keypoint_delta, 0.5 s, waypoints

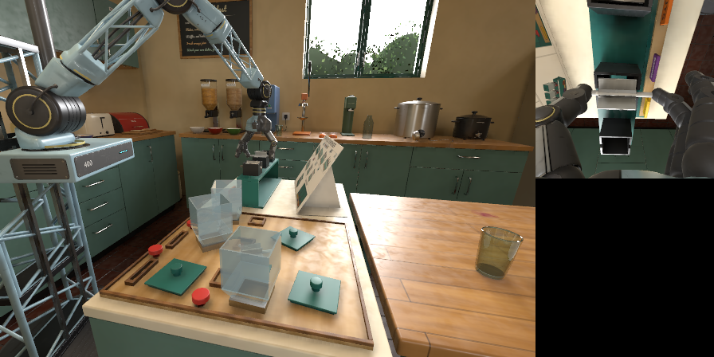R -40 208 1115, -1 100 2, -97 -2 22, 88, tips 0 -60 176, 30 94 177, 0 51 178, -30 106 172. Base. Camera 394, 0 28 96, 100 -1 0

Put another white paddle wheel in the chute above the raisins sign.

R500518500486499502514500496t500509500i500500500m500487499r500502499
